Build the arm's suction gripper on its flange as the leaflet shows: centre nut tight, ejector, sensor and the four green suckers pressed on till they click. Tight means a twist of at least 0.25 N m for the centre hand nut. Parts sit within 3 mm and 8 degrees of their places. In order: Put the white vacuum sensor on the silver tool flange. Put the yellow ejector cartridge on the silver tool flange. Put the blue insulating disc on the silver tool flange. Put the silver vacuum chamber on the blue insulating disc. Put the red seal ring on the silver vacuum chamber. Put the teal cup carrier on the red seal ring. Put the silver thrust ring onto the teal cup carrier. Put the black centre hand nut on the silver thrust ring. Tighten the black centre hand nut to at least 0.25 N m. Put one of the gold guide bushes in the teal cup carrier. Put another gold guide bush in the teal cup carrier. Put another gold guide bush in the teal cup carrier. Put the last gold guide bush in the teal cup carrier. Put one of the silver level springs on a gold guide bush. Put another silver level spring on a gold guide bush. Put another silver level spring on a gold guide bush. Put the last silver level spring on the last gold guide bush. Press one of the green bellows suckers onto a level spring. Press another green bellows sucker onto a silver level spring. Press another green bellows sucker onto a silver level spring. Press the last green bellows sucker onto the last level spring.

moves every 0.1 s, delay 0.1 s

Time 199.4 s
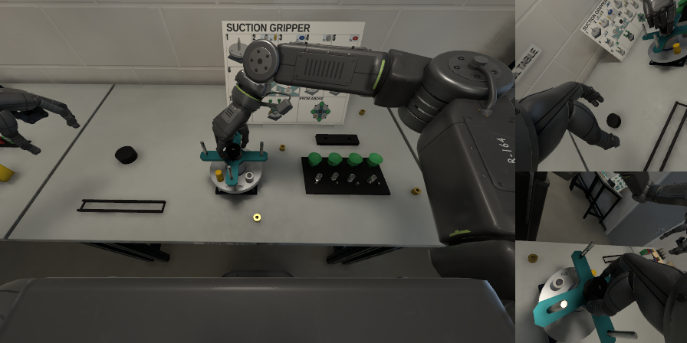C558 R486589324500600500418500442028t512511604i513566605m505537562r492534556l482532550e572542312 L401566315500600500458500409064t512499605i520422605m505422605r491466556l482467550e372554230 E500557

R501499499500503500500
R501499499500506500500t500504500i500496500
R501499499500522500500t500503500i500501500
R501500499500540500500t500503500e521476491
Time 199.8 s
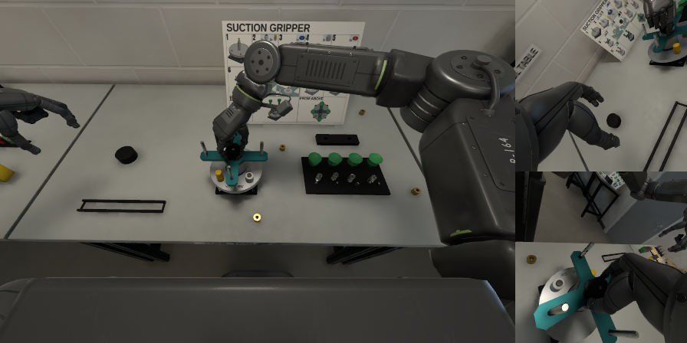C558 R486589325500600500414500450022t512516604i513564605m505537562r492534556l482532550e574541312 L401566315500600500458500409064t512499605i520422605m505422605r491466556l482467550e373554230 E500557

R501499499501555500500t500500501
R501499498501562501500t501504500i501493500r500500499
R501498498501562502500t501509498i501487498m500500497r500500498l500500498
R501498497500559502500t502514497i502483497r500500497e491448486
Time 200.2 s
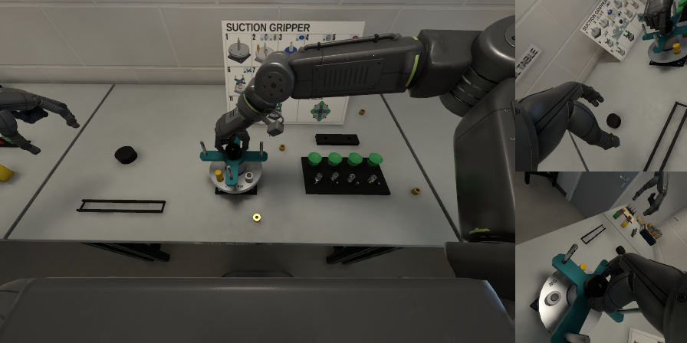C558 R486590325502600501401502512020t512518604i513563606m505537562r492534555l482532550e578526307 L401566315500600500458500409064t512499605i520422605m505422605r491466556l482467550e372554230 E500557

R501498497500559502500l501500498e486466492
R501498498501562502500t502514497i501484496m500500497r500500498l501501498
R500497499502557503500t503514497r500500498
R500496500503539503500t504513497m500500497r500500498l500500498
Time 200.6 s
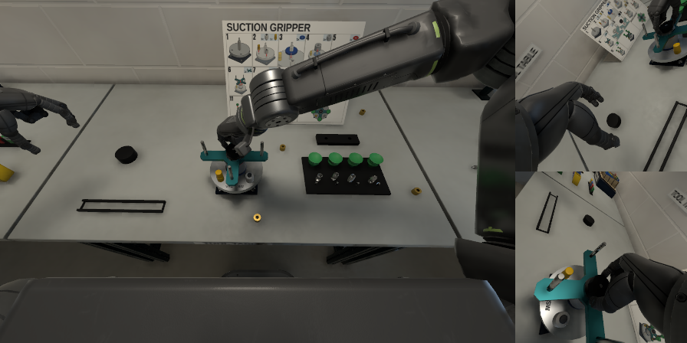C558 R486590324502600498428502570018t511519604i513563605m505537558r492534552l483533547e573517306 L401566315500600500458500409064t512499605i520422605m505422605r491466556l482467550e373554230 E500557

Rm500500497r500500498l500500498
hold
R500498499501503500500m500500498r500500498l500500498
hold
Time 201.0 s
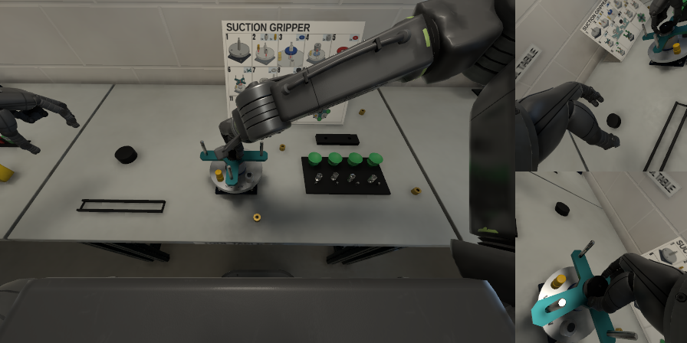C558 R486590324500600500442500581019t513518604i512562605m505537555r492534550l482533545e571517306 L401566315500600500458500409064t512499605i520422605m505422605r491466556l482467550e372554230 E500557

Rt501515497i502485497m500501498r500501498l500501499
hold
Rt501512498i501488498
R501498499500498500500t501505499i500496499m500500501l500499500
R501498499500494500500t501500500i500501500m500499501r500499501
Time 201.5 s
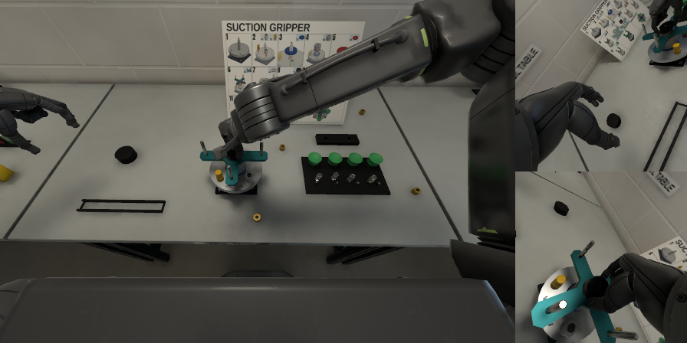C558 R486590324500600500442500582020t512517604i512562605m505538553r492534548l482534544e570517306 L401566315500600500458500409064t512499605i520422605m505422605r491466556l482467550e372554230 E500557

R501498499500477500500t500499500i500501500
R501499498499458499500t500499500i500502500e519501496
R502500499499446500500t500498500i500502500
R501499500500442501500t500496500i500503500
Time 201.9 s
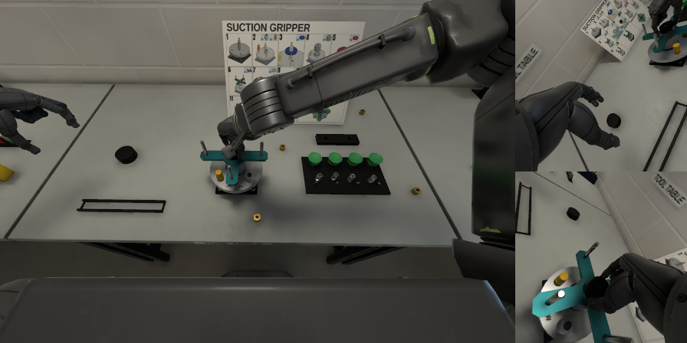C558 R486590324502600499421502562023t512516605i512565605m505537554r492533549l482533544e575518306 L401566315500600500458500409064t512499605i520422605m505422605r491466556l482467550e373554230 E500557

R501499500500440502500i501502500e518543509
R500498500500437502500
R501499500499434502500m500500504r500500502l500500501
R501499499498431502500m500500505r500499502l500501503
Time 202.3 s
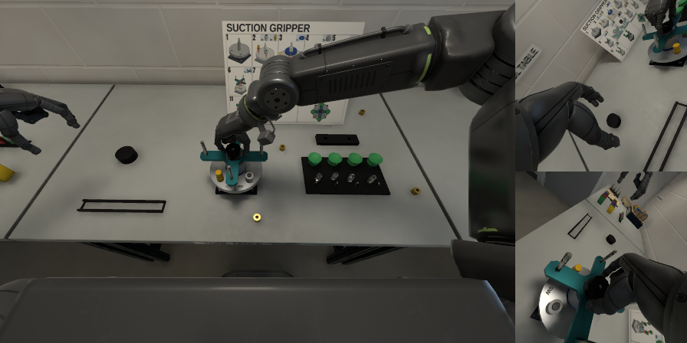C558 R486590325503600501400503500028t512512605i513567605m505537554r492533549l482533544e578532309 L401566315500600500458500409064t512499605i520422605m505422605r491466556l482467550e372554230 E500557

R501499497498442503500m500499506r500501504l500500503
R500499496498462503500m500500505r500501503e479520508
Rr500500502l500500501e488509504
R501499498r499500502l500500501
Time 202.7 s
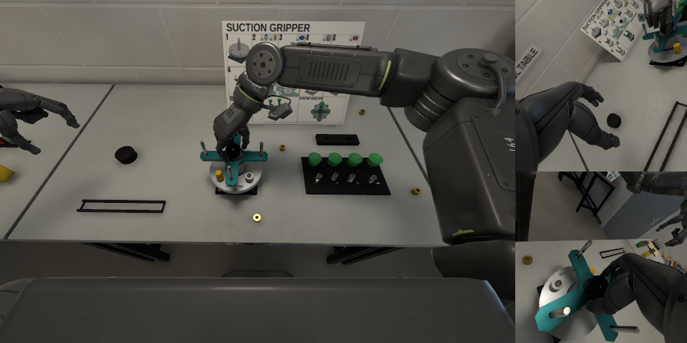C558 R486589325500600500416500445028t512512605i513568605m505536561r492534553l482533547e573542312 L401566315500600500458500409064t512499605i520422605m505422605r491466556l482467550e373554230 E500557

Rl500500501
R501499499500499500500l500500501
R501500499r500500501l500500501
Rl500500501
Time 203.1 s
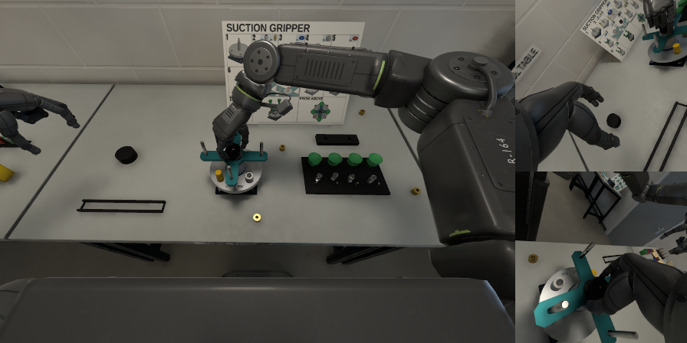C558 R486589324499600500418499442028t512512605i513568605m505537562r491534555l482533548e572543312 L401566315500600500458500409064t512499605i520422605m505422605r491466556l482467550e372554230 E500557

Rt500503500i499497500l501500502
R501499499500501500500t500505500i499495500
R501499499500502500500i500495500
R501499499500503500500t500505500i500494500
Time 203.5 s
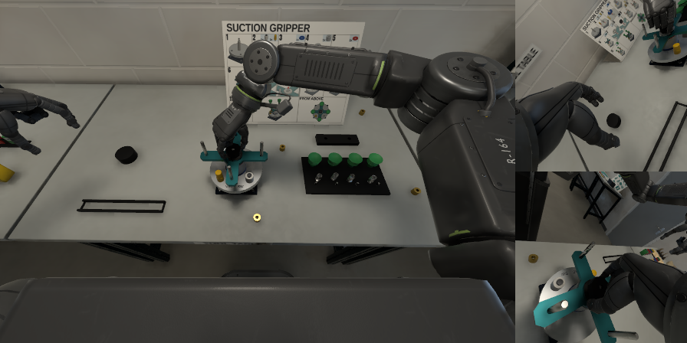C558 R486589324499600500418499443022t512515605i512564605m505537562r492534555l482533550e572543312 L401566315500600500458500409064t512499605i520422605m505422605r491466556l482467550e372554230 E500557

R501500499500506500500t500504500i500494500
R501500499500522500500t500502499i500497499
R501500499500541499500t501508498i501491498m500500499r500500499l500500499e522477491
R502499499501555500500t502514497i502486497m500500497r500500497l500500498
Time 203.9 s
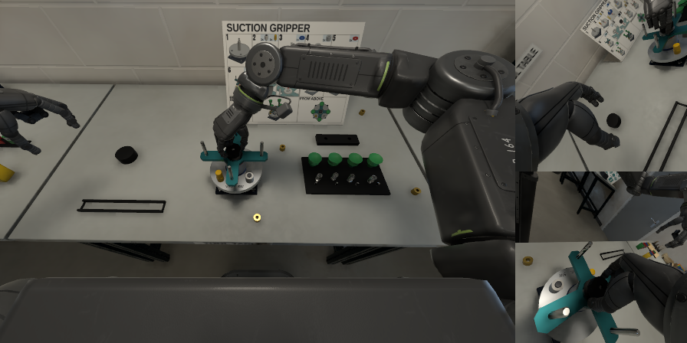C558 R486590325501600500408501461021t512517604i512563605m505537562r492534555l482533550e576540311 L401566315500600500458500409064t512499605i520422605m505422605r491466556l482467550e373554230 E500557

R502499499501562501500t502515497i502485497e513444484
R501498499501562502500i502484497m500500497l501500498
R501498498500560502500t501513497m500500497r500500498l501500498e492449487
R501498498500559502500r500500498
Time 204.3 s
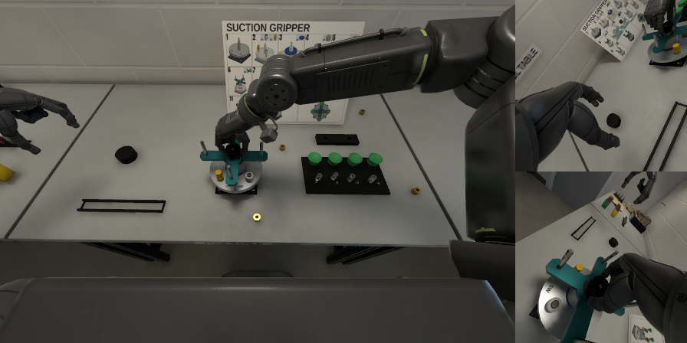C558 R486590325502600500404502528019t512518604i513562605m505537558r492533552l483533547e578522307 L401566315500600500458500409064t512499605i520422605m505422605r491466556l482467550e372554230 E500557

R501498498500563502500m500500497r500500498l500500498
R501498500502557503500
R500497500503539503500t503512498m500500498r500500498l500500498
hold
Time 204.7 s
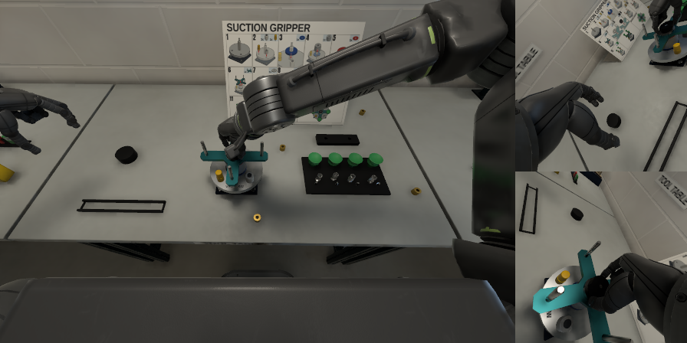C558 R486590324501600500437501577019t512518604i513562606m505537555r492533550l482533545e572518306 L401566315500600500458500409064t512499605i520422605m505422605r491466556l482467550e373554230 E500557

R501498500501508501500m500501498r500501498l500501498
hold
hold
hold
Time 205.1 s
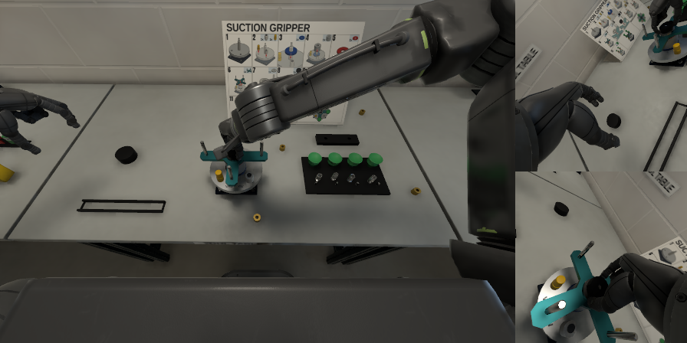C558 R486590325500600500442500582020t513517604i514561606m505538553r492534548l482534543e571518307 L401566315500600500458500409064t512499605i520422605m505422605r491466556l482467550e372554230 E500557

R501499499500498500500t502512498i501489498r500501499
R501499498500493500500t501505499i500496499
R501499498500475500500t500499500i500501500r500499500
R502500498499457499500i500501500r500499501
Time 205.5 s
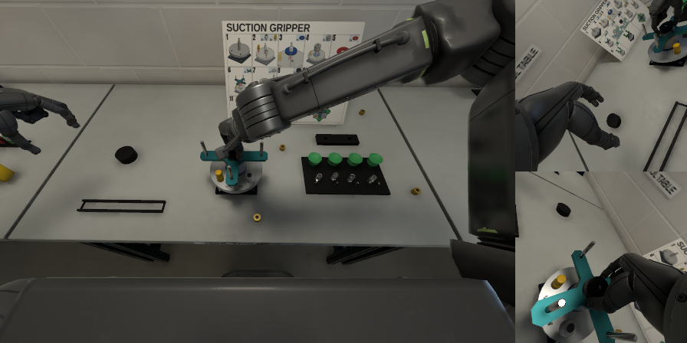C558 R486590324500600500435500576021t513517604i513563606m505538553r492535548l482534543e572518306 L401566315500600500458500409064t512499605i520422605m505422605r491466556l482467550e372554230 E500557

R502499499500445500500t499498500i500501500
R501499499500442501500t500497500i501501500
R500498500500440502500t500495500i501502500m500500501l500500501
R500498500500437502500i500502500m500499504r500500502l500499503
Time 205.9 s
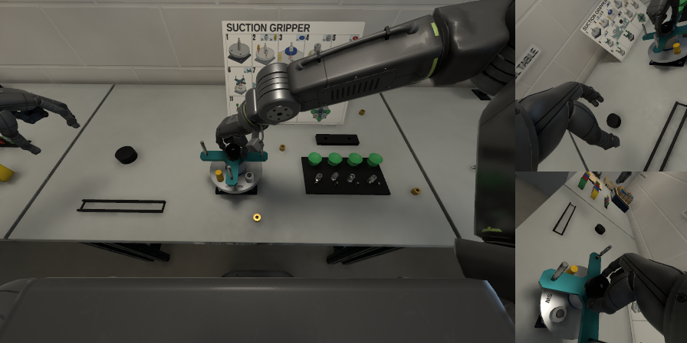C558 R486590324502600500403502525026t513514604i514566606m505538553r492534549l482534544e578523307 L401566315500600500458500409064t512499605i520422605m505422605r491466556l482467550e372554230 E500557

R500498500499433502500m500499506r500501504l500499502
R501499499498431502500t500499500m500499506r500500504l500499505
R500498498498443503500m500500505
R500498497498464503500r500500502
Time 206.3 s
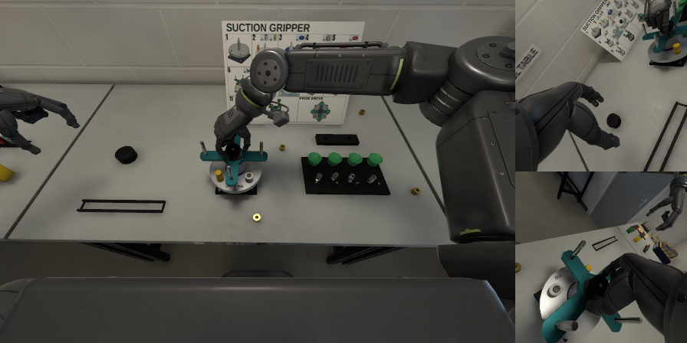C558 R486590325501600501411501455028t513511604i513567606m505536560r492534553l482533548e574541311 L401566315500600500458500409064t512499605i520422605m505422605r491466556l482467550e372554230 E500557

Rm500500502r500500502
Rl501500501
R502500498500498500500r500500502
hold
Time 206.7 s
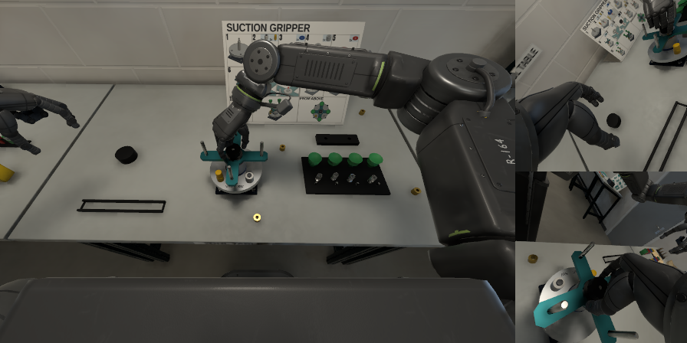C558 R486589324500600500418499442028t513511604i513567606m505536562r492534555l482533550e572543312 L401566315500600500458500409064t512499605i520422605m505422605r491466556l482467550e372554230 E500557

hold
R501499499500501500500t500504500i500496500
R501499499500502500500t500505500i500495500
R501499499500503500500t500505500i500495500
R501499499501506500500t500504500i500494500
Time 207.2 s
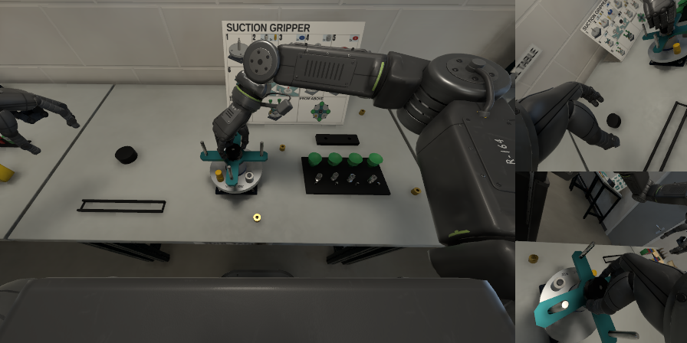C558 R486589324500600500418500443023t513514605i513564606m505536562r492534556l483533550e572543312 L401566315500600500458500409064t512499605i520422605m505422605r491466556l482467550e372554230 E500557

R501500499501522500500t500504500i500499500e514487495
R501500500501541500500t500501500i500496499
R502500500500555500500t500507499i500491498m500500499r500500499l500500499
R501499499500562501500t501512497i501484496m500500497r500500497l500500498e514447485
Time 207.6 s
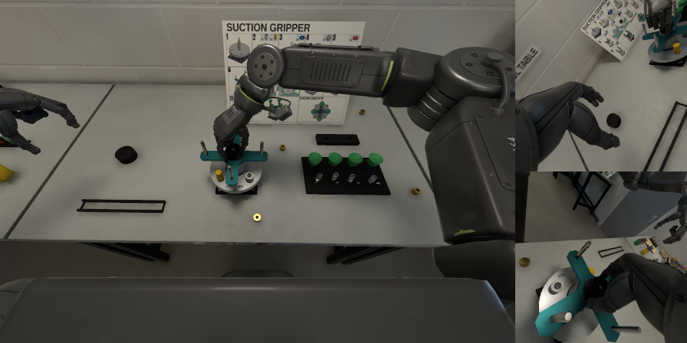C558 R486590325501600501405501468021t513516605i513563606m505536562r492534556l483533550e578537310 L401566315500600500458500409064t512499605i520422605m505422605r491466556l482467550e372554230 E500557

R501498498500563502500t501514497i501483496
R502498498500561502500t501514497i501483496m500500497l501500498e493449487
R502498498501561502500m500500497r500500498l501500498e487468493
R501497499501564502500r500500498
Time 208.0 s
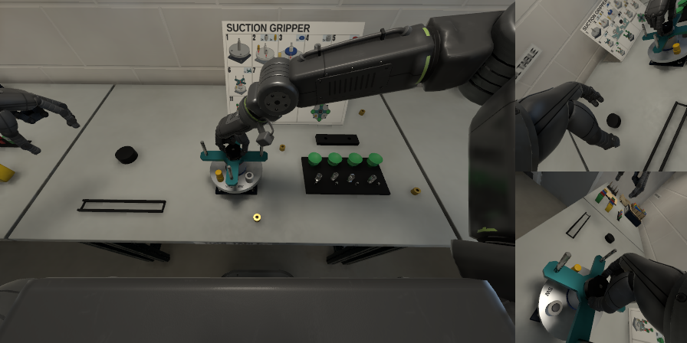C558 R486590325502600499407502536018t512518604i512562605m505536559r492534553l483533548e577521306 L401566315500600500458500409064t512499605i520422605m505422605r491466556l482467550e373554230 E500557

R501497500502556502500t503513497m500500497r500500498l500500498
R501496500503537503500
R501497500503519502500m500500498r499500498l500500498
hold
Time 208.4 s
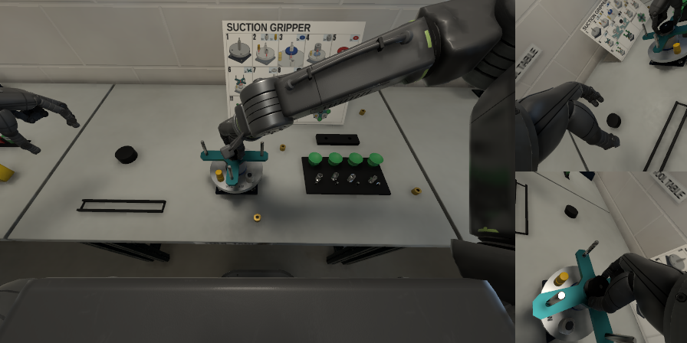C558 R486590324500600499439501579019t513518604i512562605m505536555r492534551l483533546e572519307 L401566315500600500458500409064t512499605i520422605m505422605r491466556l482467550e373554230 E500557

Rt501514497m500501498r500500498l500501498
hold
hold
R501498499500498500500t500511498i502488498r500501499
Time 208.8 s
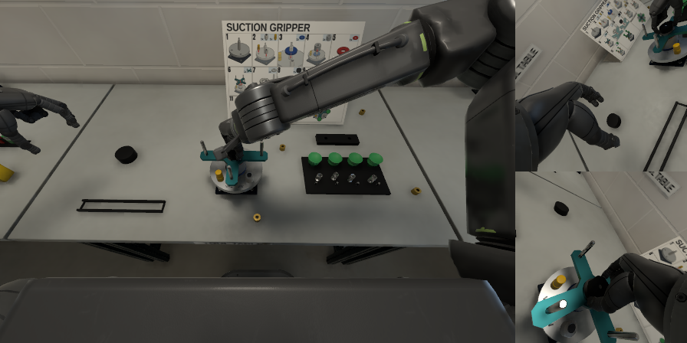C558 R486590325500600500442500582020t513517604i512561605m505537553r492534548l482534544e571519307 L401566315500600500458500409064t512499605i520422605m505422605r491466556l482467550e373554230 E500557

R501498499500493500500t500504499i501496499r499500500
R501498499500475500500t500499500i500501500m500500501r500500501
R502499498499456499500t500499500i500501500
R502499498499444500500t500498500i500502500
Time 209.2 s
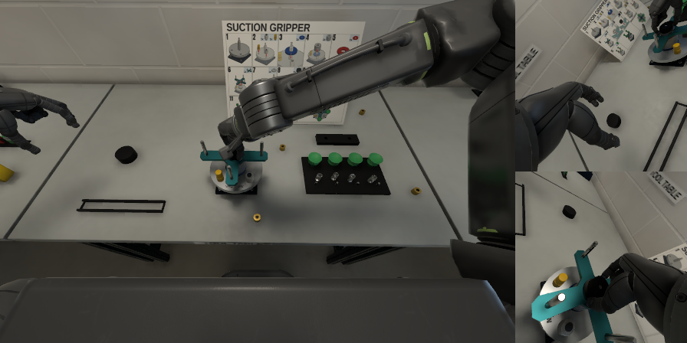C558 R486590324501600500426501567022t513516604i512564605m505537554r492534549l482534543e575520306 L401566315500600500458500409064t512499605i520422605m505422605r491466556l482467550e373554230 E500557

R501499499500440501500t500498500i500501500
R500498500500438502500t499496500i500502500m500499501r500500501l500500501
R500498500500436502500i501502500m500499504r500500503l500498502
R500499499499433502500m500500505l500499504
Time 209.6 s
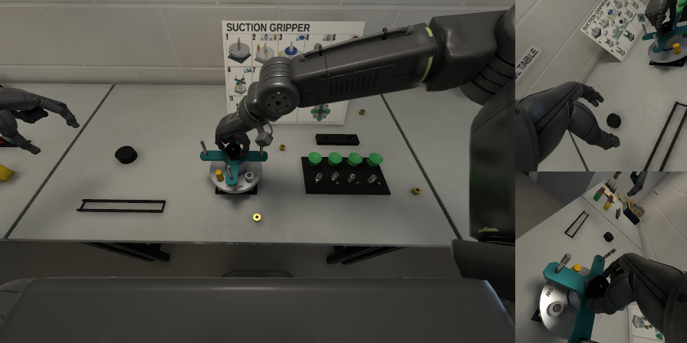C558 R486590325503600501400503506027t513513604i512567605m505537555r492534550l482533544e579529308 L401566315500600500458500409064t512499605i520422605m505422605r491466556l482467550e372554230 E500557

R501499499498431503500m500500505
R500499498498445503500m500500504r500500502l500500502
R500498497498466503500i500499500m500500503l500500501
Rm500500502r500500502l500500501
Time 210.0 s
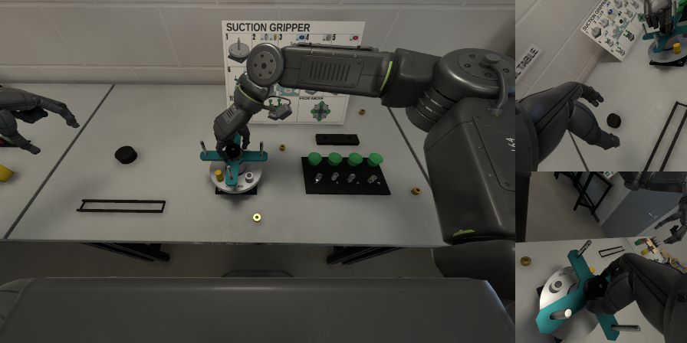C558 R486589325500600500416500446028t513512604i513568605m505536561r492534553l482533548e573543312 L401566315500600500458500409064t512499605i520422605m505422605r491466556l482467550e373554230 E500557

Rl500500501
Rr500500502l500500501
Rl500500502
hold
R501500499t500504500i500496500
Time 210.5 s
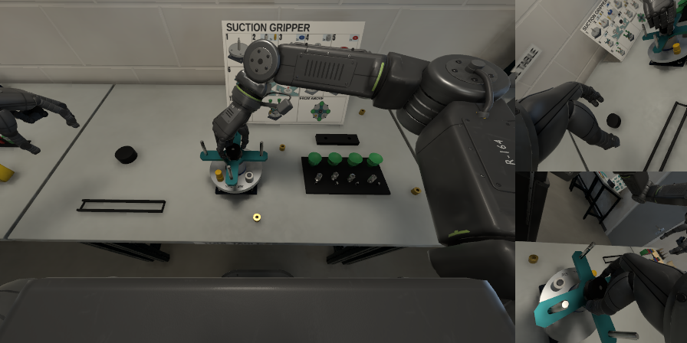C558 R486589324499600499418499442028t512512604i513567605m505537562r492534555l482533550e572544312 L401566315500600500458500409064t512499605i520422605m505422605r491466556l482467550e372554230 E500557

R501500499501501500500t500505500i500495500
R501500499501502500500t500505500i500495500
R501499499500503500500t500504500i500494500
R501499499500509500500t500504500i500499500e506494498
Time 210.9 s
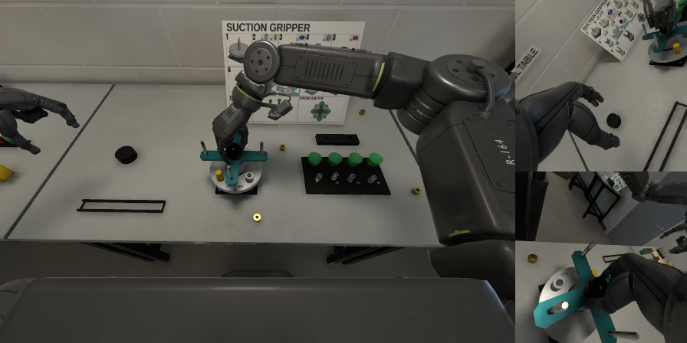C558 R486589324499600500417500444021t513516605i513563606m505536562r492534555l482533550e572543312 L401566315500600500458500409064t512499605i520422605m505422605r491466556l482467550e372554230 E500557

R502500500500526499500t500504499i500495499
R501500500501544500500t501510498i501489497m500500498r499500498l501500498e524473490
R502500499501557500500t502514497i502483496m500500497
R501499498501562501500r500500497
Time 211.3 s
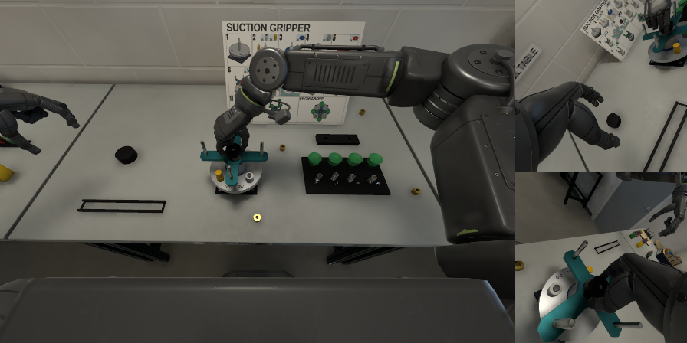C558 R486590325502600501402502480019t512518604i513562605m505537560r491534554l482533549e578536310 L401566315500600500458500409064t512499605i520422605m505422605r491466556l482467550e372554230 E500557

R501498498500562502500m500500497l501500498
R502498498500560502500r500500498e493456489
R502498498500562502500m500500497r500500498l500500498
R501498499501565502500r500500498l500500498
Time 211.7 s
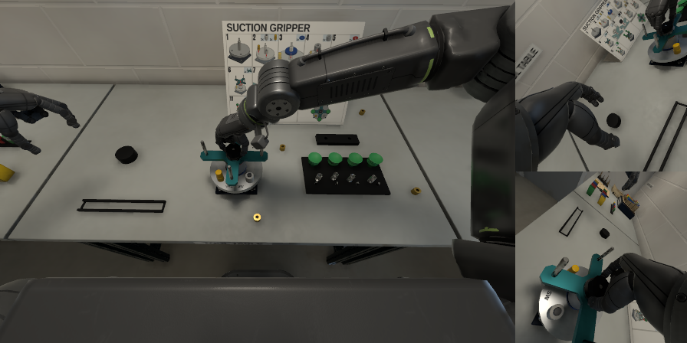C558 R486590324502600499411503546019t512519604i513562605m505537557r492534552l483533547e577521306 L401566315500600500458500409064t512499605i520422605m505422605r491466556l482467550e373554230 E500557

R501497500502553503500
R501497500503533503500m500500498r500500498l500500498
hold
hold
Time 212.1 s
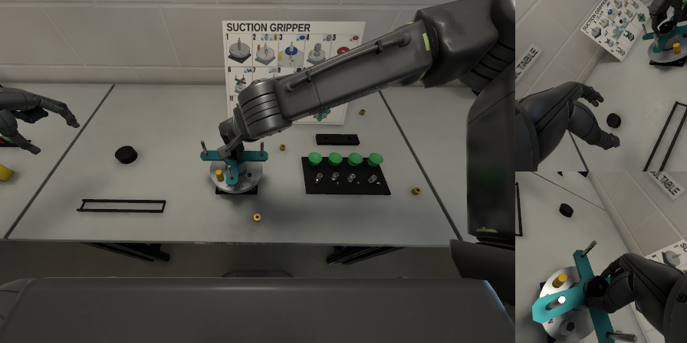C558 R486590325500600500441500581019t513518604i513562605m505537555r492533549l482533545e572520307 L401566315500600500458500409064t512499605i520422605m505422605r491466556l482467550e373554230 E500557

R501499499501502500500t502513497m500501498r500501498l500501499
hold
hold
hold
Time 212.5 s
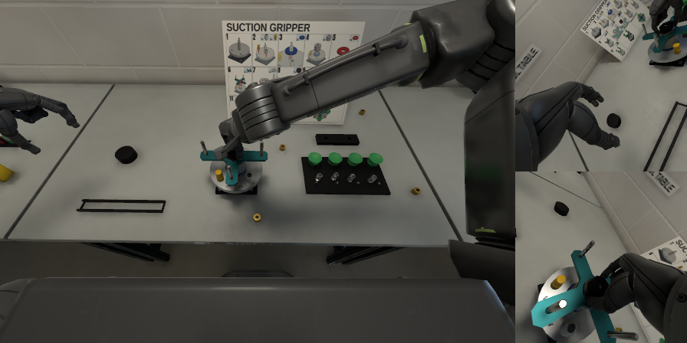C558 R486590325500600500442500582020t513517604i513562605m505538553r492534548l482534543e572520307 L401566315500600500458500409064t512499605i520422605m505422605r491466556l482467550e373554230 E500557

R501499499500498500500t501509498i501490498r500501500l500501500
R501499499500493500500t500502500i500498500r499500500l500501500
R501499499500475500500t500499500i500501500r500499500l500499500
R502500498499457499500t500499500i500501500r500499500l500499500
R502499499499444500500t500498500i501502500
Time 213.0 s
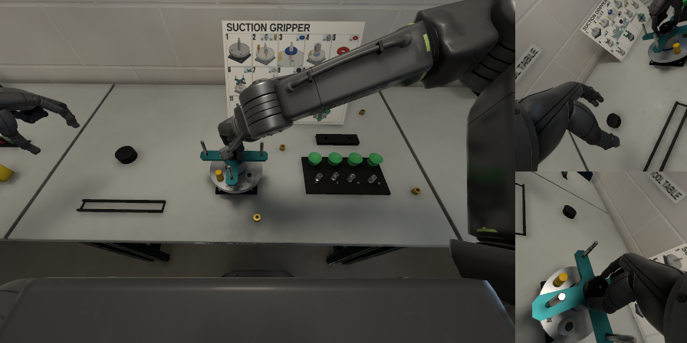C558 R486590324501600500426501567022t513516604i513564606m505538553r492534548l482533543e575520307 L401566315500600500458500409064t512499605i520422605m505422605r491466556l482467550e373554230 E500557

R501499499500440501500t500497500
R500498500500438502500t500496500i501502500
R500498500500436502500i500502500
R500498500499433502500
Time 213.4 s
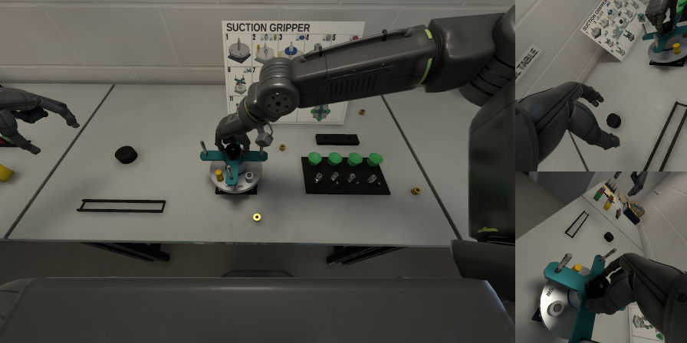C558 R486590325503600501400503506027t513513604i514567606m505538553r492534548l482533543e579530308 L401566315500600500458500409064t512499605i520422605m505422605r491466556l482467550e372554230 E500557

R500498499498431503500i499500500m500499503r500500503l500500501
R500498498498445503500m500499506l500501503
R500498497498466503500m500499506r500500506l501499504
R501499497m500500505r500501504l501500503
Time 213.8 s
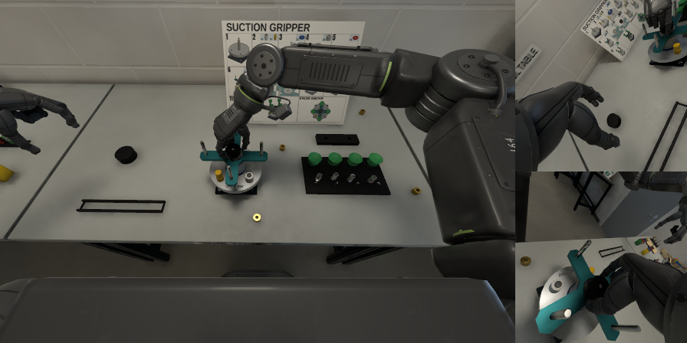C558 R486589325500600500416500446027t513512604i513567606m505536558r492534551l482534546e573543312 L401566315500600500458500409064t512499605i520422605m505422605r491466556l482467550e373554230 E500557

Rm500500504r500500503l500500501
Rr500500502l500500501
Rl500499502
Rl500499503
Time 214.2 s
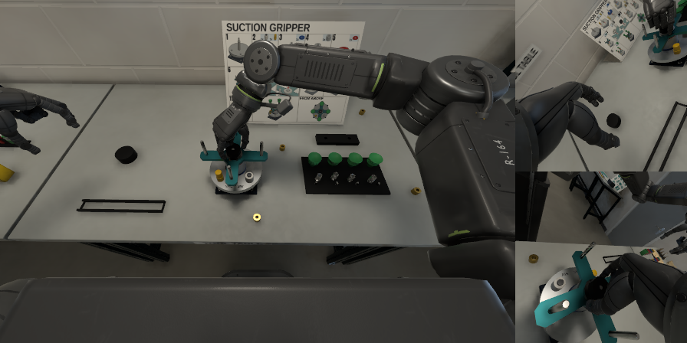C558 R486589324499600499418499442027t513512604i513567606m505536562r492534555l482533548e572544312 L401566315500600500458500409064t512499605i520422605m505422605r491466556l482467550e372554230 E500557

Rt500504500i500496500
R501499499501501500500t500505500i500495500
R501499499501502500500i500495500
R501500499500503500500t500504500i500494500
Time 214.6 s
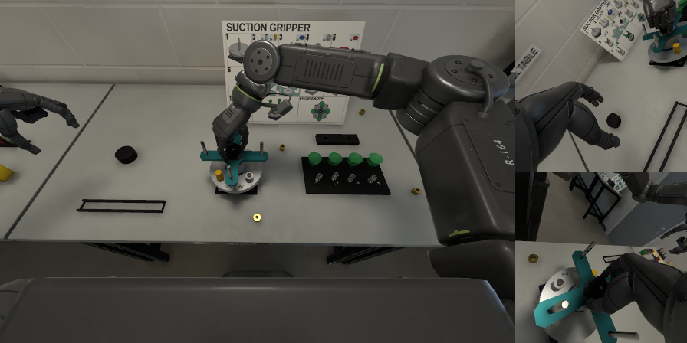C558 R486589324500600500418500443022t513516604i513564606m505536562r492534555l482532550e572544312 L401566315500600500458500409064t512499605i520422605m505422605r491466556l482467550e372554230 E500557

R501500499500509500500t499500500i500498500
R501500500500526500500t500505499i500493498l501501499e514485495
R501500500501544500500t501511498i501488497m500500498r500500498l501500498
R502499499501557500500t502515497i502484496m500500497
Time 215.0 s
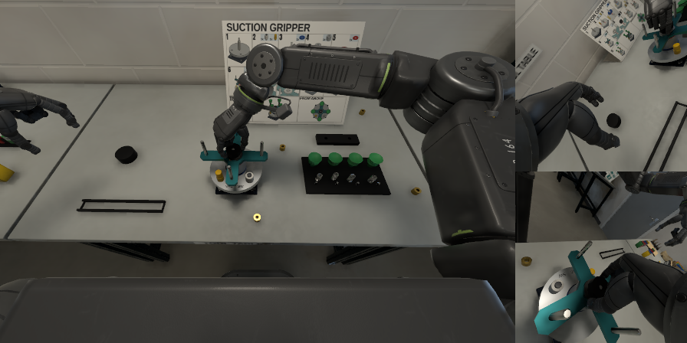C558 R486590325501600500407501464020t513517604i513562605m505536562r492534555l482533549e576540311 L401566315500600500458500409064t512499605i520422605m505422605r491466556l482467550e373554230 E500557

R502499499500562501500r500500497l501500498
R502498499500562502500i501484496m500500497l501500498
R502499498500561502500r500500498e495458490
R501498498501562502500m500500497r500500498l500500498
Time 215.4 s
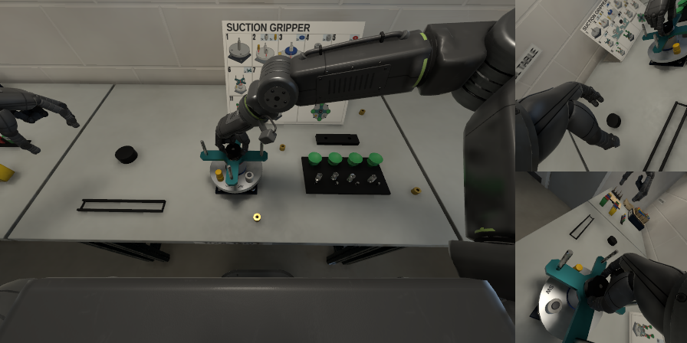C558 R486590325502600500405502531019t513518604i513562605m505536558r492534552l483533547e579524307 L401566315500600500458500409064t512499605i520422605m505422605r491466556l482467550e373554230 E500557

R501498499501565502500r500500498l500500498
R501497500502553503500
R501497500503534503500m500500498r499500498l500500498
hold
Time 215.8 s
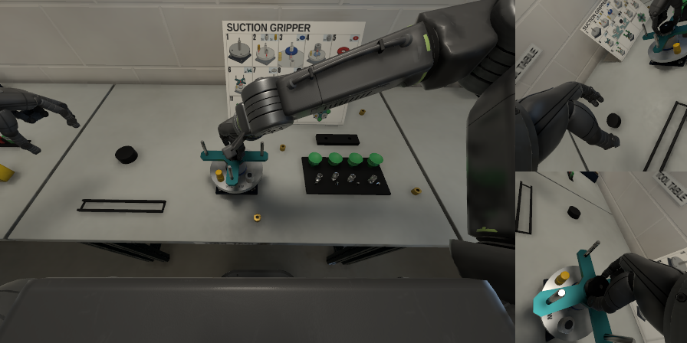C558 R486590324500600499438501579019t514518604i512562605m505536555r492533550l483533545e573521307 L401566315500600500458500409064t512499605i520422605m505422605r491466556l482467550e373554230 E500557

hold
Rt500513497m500501498r500501499l500501499
hold
hold
R501499499500498500500t500509498i502490498
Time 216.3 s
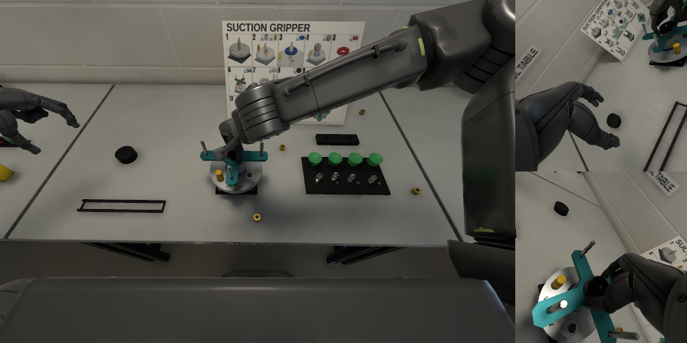C558 R486590324500600500442500582020t514517604i512562605m505537553r492534548l482534543e572521308 L401566315500600500458500409064t512499605i520422605m505422605r491466556l482467550e373554230 E500557

R501499499500493500500t500502500i500498500m500500501
R501499499500475499500t500499500i500501500
R502499499499456499500t500499500i500502500
R502499499499444500500t500498500i500502500
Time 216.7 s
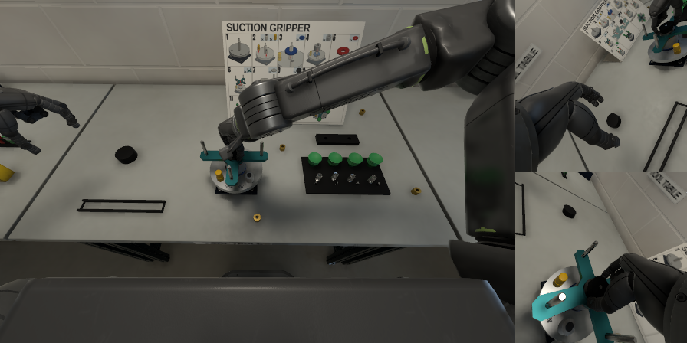C558 R486590324502600500426502567022t514516604i512564605m505537554r492534548l482534543e575521307 L401566315500600500458500409064t512499605i520422605m505422605r491466556l482467550e372554230 E500557

R501499499500440501500t500497500i500502500
R500498500500438503500t500497500i500502500
R499498500500435503500
R500498500499433503500t500498500i500501500m500499501r500499501l500500501
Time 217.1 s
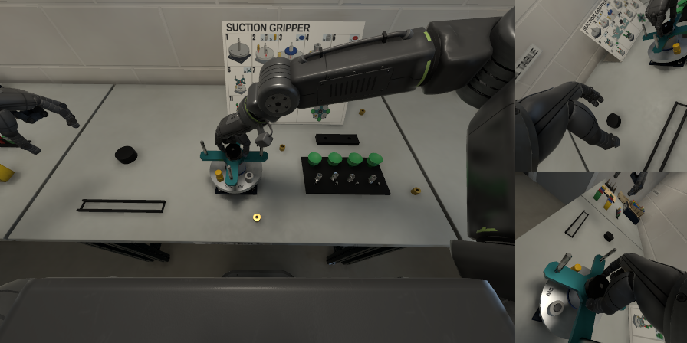C558 R486590325503600501400503506027t514513604i512567605m505537554r492534548l482534543e579531308 L401566315500600500458500409064t512499605i520422605m505422605r491466556l482467550e372554230 E500557

R500499498498431502500t499498500i500499500m500499504r500500503l500498502
R500499497498445503500i500499500m500500505r500500503l500499504
R500498497498466502500m500500505r500501504
Rm500500505r500501503
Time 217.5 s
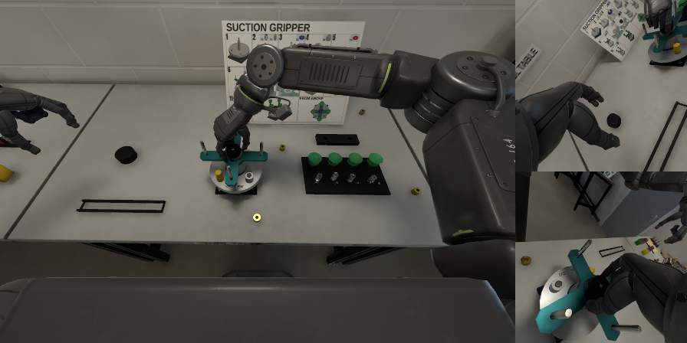C558 R486590325500600500416500446028t513512604i512567605m505537559r492534551l482533547e573544312 L401566315500600500458500409064t512499605i520422605m505422605r491466556l482467550e373554230 E500557

Rr500500503l500500501
Rl500500501
R501500499l500500501
Rt499504500i500496500r500500502l501500502
R501500499500501500500t499505500i500495500
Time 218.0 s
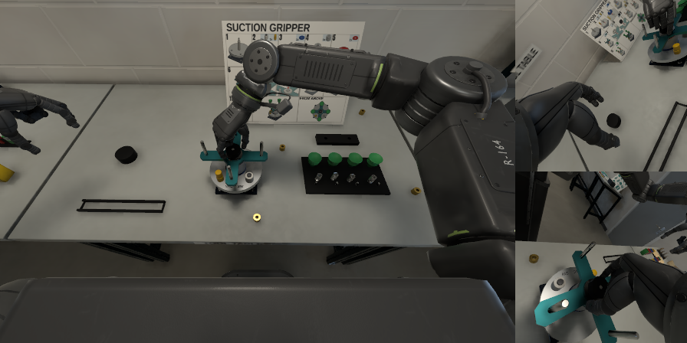C558 R486590325500600500418500442028t513512604i512567605m505536562r492534554l482533548e572544312 L401566315500600500458500409064t512499605i520422605m505422605r491466556l482467550e372554230 E500557

R501500499501502500500t500505500i500495500r500500501
R501500499501503500500t500504500i501500500
R501499499500509500500t500504500
R501499499500526500500t500502500i500496500e515487495
